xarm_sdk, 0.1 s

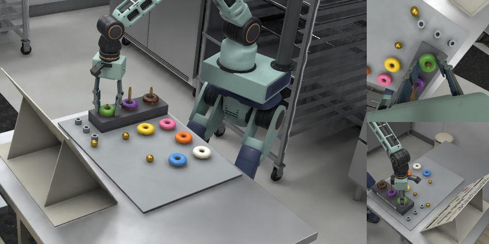R 550 -175 73, 0 0 -100, 43 -90 0, 53. Base. Camera 1871 941 1098, -72 -45 -52, -57 81 9
arm.set_servo_cartesian([549.9, -175.5, 73.4, 179.9, 0.0, 25.2])
arm.set_gripper_position(324)
base.move(0.0, 0.0, 0.0)

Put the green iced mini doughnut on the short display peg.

arm.set_servo_cartesian([549.9, -175.5, 73.5, 179.8, -0.1, 25.2])
arm.set_gripper_position(429)
base.move(-0.1, 0.0, 0.0)
